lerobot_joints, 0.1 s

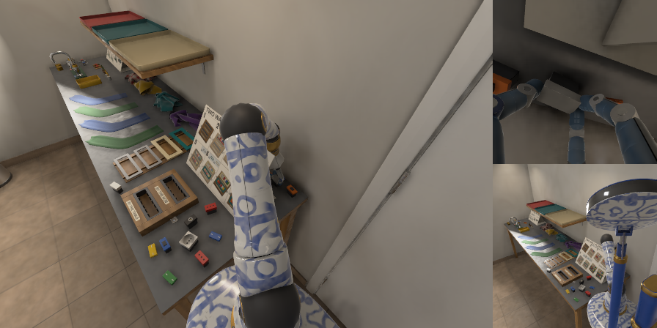R joints 25 47 -26 92 17 39 -44, 428 -394 38, -2 -18 -98, 98 -19 1, 31, tips 0 -48 147, 9 8 147, -9 8 147. Torso joints 475. Base. Head -39 45. Camera 4 100 742, 55 -44 -70, -63 -78 0
{"j1.pos": 24.9, "j2.pos": 47.0, "j3.pos": -26.2, "j4.pos": 91.8, "j5.pos": 16.5, "j6.pos": 39.3, "j7.pos": -44.1, "grip.pos": 22, "thumb_x.pos": 0.0, "thumb_y.pos": -47.7, "thumb_z.pos": 147.2, "index_x.pos": 8.6, "index_y.pos": 8.0, "index_z.pos": 147.2, "middle_x.pos": -8.6, "middle_y.pos": 8.0, "middle_z.pos": 147.3, "t1.pos": 474.9, "forward.pos": 0.0, "left.pos": 0.0, "turn_left.pos": 0.0, "pan.pos": -38.8, "tilt.pos": 44.8}

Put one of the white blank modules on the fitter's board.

{"j1.pos": 24.9, "j2.pos": 47.1, "j3.pos": -26.2, "j4.pos": 91.8, "j5.pos": 16.6, "j6.pos": 39.3, "j7.pos": -44.1, "grip.pos": 11, "thumb_x.pos": 0.0, "thumb_y.pos": -35.4, "thumb_z.pos": 145.4, "index_x.pos": 5.6, "index_y.pos": -0.1, "index_z.pos": 144.5, "middle_x.pos": -5.7, "middle_y.pos": -0.2, "middle_z.pos": 144.6, "t1.pos": 474.9, "forward.pos": 0.2, "left.pos": 0.1, "turn_left.pos": 0.0, "pan.pos": -38.8, "tilt.pos": 44.8}
